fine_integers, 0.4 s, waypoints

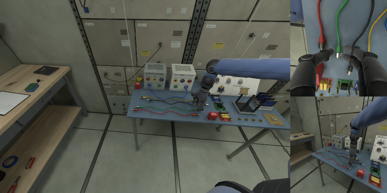R 678 -532 41, 0 -3 -100, 98 -20 0, 29, tips 0 -26 177, 15 25 178, -15 25 178. Base. Camera 135 -24 757, 71 -11 -70, -16 -99 -1
67836,-53171,4079,24186,19792,-307,2886,0,-2639,17668,1517,2496,17816,-1517,2497,17815,0,0,0

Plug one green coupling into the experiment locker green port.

67923,-53192,2192,24169,19793,-284,2933,0,-2670,17711,1517,2560,17858,-1517,2589,17808,-1,0,0
